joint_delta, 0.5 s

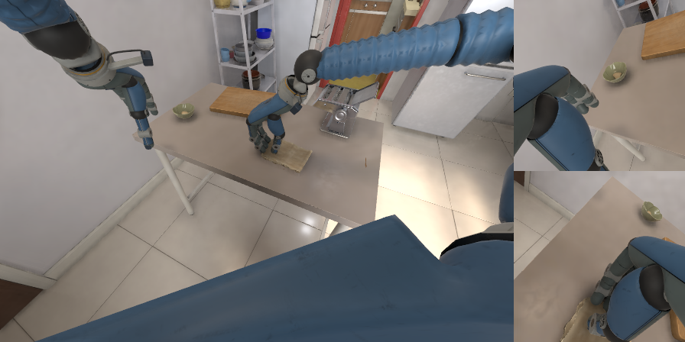R joints 112 54 60 114 -92 -47 14, 610 -247 35, -9 -13 -99, 70 70 -16, 19, tips 26 52 198, 37 96 200, 7 97 199, -22 98 194. L joints 154 -16 4 110 30 -6 -14, 697 136 167, 0 0 -100, -100 0 0, 154, tips 26 17 196, 37 -167 198, 7 -168 200, -22 -169 194. Torso joints 101. Camera 94 -28 523, 63 -21 -75, -32 -95 0

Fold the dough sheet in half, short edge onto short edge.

R519506503505519487492502t500500500i500503501m500500500r500500500
